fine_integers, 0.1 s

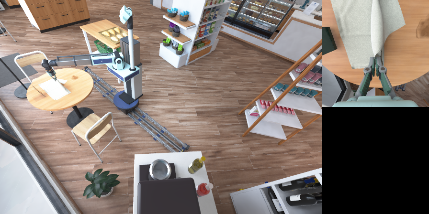R 729 -338 149, 0 0 -100, -100 -2 0, 2. Base. Camera 1005 1376 1411, -53 -33 -78, -64 76 11
72894,-33789,14915,22476,-21921,-18,173,0,0,0

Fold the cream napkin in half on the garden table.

72893,-33784,14916,22472,-21911,-27,0,0,0,0
